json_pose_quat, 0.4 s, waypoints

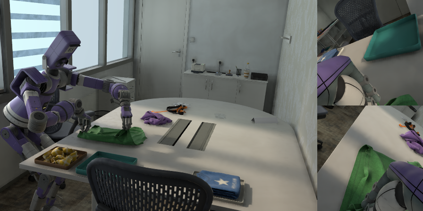R 343 -18 55, -1 -6 -100, 21 98 -6, 0, tips 13 40 125, 21 49 125, 4 52 125, -12 47 122. L 634 -12 114, 5 -7 -100, -56 82 -8, 0, tips 14 -42 125, 24 -48 125, 5 -50 127, -12 -47 122. Base. Camera 1363 -1793 782, -27 93 -26, 95 29 6
{"right": {"position": [0.343, -0.018, 0.055], "rotation": [0.003, -0.106, -0.994, 0.029], "gripper": 0.000, "thumb": [0.013, 0.040, 0.125], "index": [0.021, 0.049, 0.125], "middle": [0.004, 0.052, 0.125], "ring": [-0.012, 0.047, 0.122]}, "left": {"position": [0.634, -0.012, 0.114], "rotation": [0.012, -0.295, 0.955, -0.038], "gripper": 0.000, "thumb": [0.014, -0.042, 0.125], "index": [0.024, -0.048, 0.125], "middle": [0.005, -0.050, 0.127], "ring": [-0.012, -0.047, 0.122]}, "base": [0.000, 0.000, 0.000]}

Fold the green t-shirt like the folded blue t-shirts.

{"right": {"position": [0.341, -0.002, 0.054], "rotation": [0.003, -0.106, -0.993, 0.042], "thumb": [0.018, 0.068, 0.114], "index": [0.019, 0.035, 0.119], "middle": [0.005, 0.044, 0.122]}, "left": {"position": [0.631, 0.034, 0.111], "rotation": [0.016, -0.307, 0.950, -0.053], "thumb": [0.017, -0.067, 0.113], "index": [0.020, -0.037, 0.119], "middle": [0.005, -0.040, 0.122]}}
